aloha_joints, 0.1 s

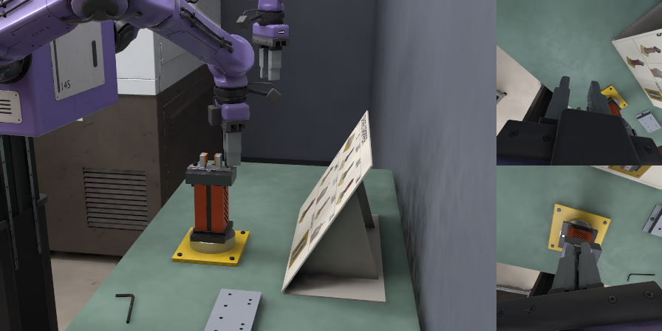R joints 118 7 56 94 100 72 18, 462 18 206, 1 1 -100, 54 -84 0, 8. L joints 147 65 40 109 78 106 -134, 459 338 331, 0 0 -100, 72 -69 0, 28. Torso joints 823. Base. Camera 838 -1147 593, -27 91 -31, 96 28 0
[2.566, 1.135, 0.703, 1.903, 1.356, 1.850, -2.332, 0.30, 2.062, 0.126, 0.974, 1.636, 1.742, 1.251, 0.307, 0.09, 0.823, 0.000, 0.000, 0.000]

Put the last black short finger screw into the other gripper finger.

[2.565, 1.135, 0.703, 1.902, 1.357, 1.850, -2.333, 0.30, 2.076, 0.129, 0.957, 1.644, 1.756, 1.240, 0.720, 0.00, 0.823, 0.000, 0.000, 0.000]
